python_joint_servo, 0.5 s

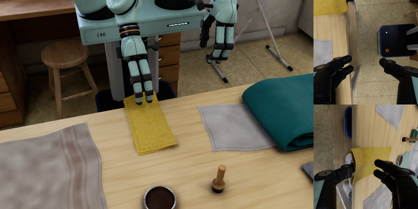R joints -63 54 -55 136 -8 -28 49, 578 -113 36, 64 1 -77, 77 0 64, 44, tips 0 -34 176, 15 32 178, -15 33 178. L joints 34 35 57 119 -65 64 35, 491 134 103, 0 -19 -98, -100 0 0, 71, tips 0 48 177, 15 -46 178, -15 -46 178. Torso joints 497. Camera 1260 -251 630, -72 19 -67, 27 96 0
right.servo_j([-1.092, 0.935, -0.954, 2.373, -0.144, -0.493, 0.858])
right.gripper.move(0.044)
right.move_thumb(0.000, -0.034, 0.176)
right.move_index(0.015, 0.032, 0.178)
right.move_middle(-0.015, 0.033, 0.178)
left.servo_j([0.598, 0.609, 0.998, 2.085, -1.143, 1.119, 0.613])
left.gripper.move(0.071)
left.move_thumb(0.000, 0.048, 0.177)
left.move_index(0.015, -0.046, 0.178)
left.move_middle(-0.015, -0.046, 0.178)
torso.move(0.497)

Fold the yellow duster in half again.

right.servo_j([-1.091, 0.947, -0.950, 2.382, -0.129, -0.513, 0.863])
right.gripper.move(0.015)
right.move_thumb(0.000, -0.018, 0.176)
right.move_index(0.015, 0.017, 0.178)
right.move_middle(-0.015, 0.017, 0.178)
left.gripper.move(0.072)
left.move_index(0.015, -0.047, 0.178)
